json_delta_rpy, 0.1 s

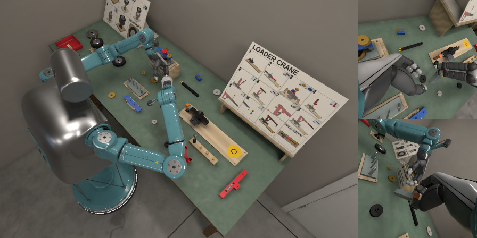R 531 -170 150, 31 19 -93, 59 73 34, 11, tips 16 35 124, 24 61 125, 7 60 125. L 544 -85 149, -63 -58 -52, -72 19 67, 34, tips 15 -23 125, 24 -71 125, 7 -71 126. Base. Camera 77 -740 1043, 35 39 -85, 74 -68 0

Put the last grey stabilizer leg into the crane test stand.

{"right": {"position": {"x": 3.1, "y": -22.7, "z": 3.9}, "rotation": {"roll": 1.6, "pitch": 2.6, "yaw": -2.3}, "grip": 0.00}}
